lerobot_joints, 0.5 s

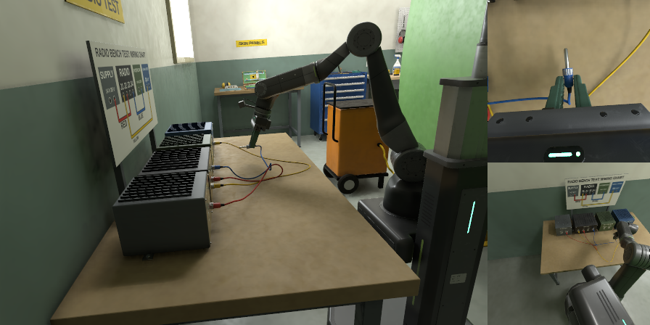R joints -66 31 75 9 57 -28, 324 514 77, 0 34 -94, 100 0 0, 15. Torso joints 326. Base. Camera -857 632 414, 94 -6 -33, -9 -99 -6
{"j1.pos": -66.2, "j2.pos": 30.5, "j3.pos": 74.9, "j4.pos": 9.3, "j5.pos": 56.7, "j6.pos": -27.6, "grip.pos": 13, "t1.pos": 326.2, "forward.pos": 0.0, "left.pos": 0.0, "turn_left.pos": 0.0}

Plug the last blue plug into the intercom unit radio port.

{"j1.pos": -67.8, "j2.pos": 37.3, "j3.pos": 66.4, "j4.pos": 8.5, "j5.pos": 58.0, "j6.pos": -25.5, "grip.pos": 0, "t1.pos": 326.2, "forward.pos": 0.2, "left.pos": 0.0, "turn_left.pos": 0.0}
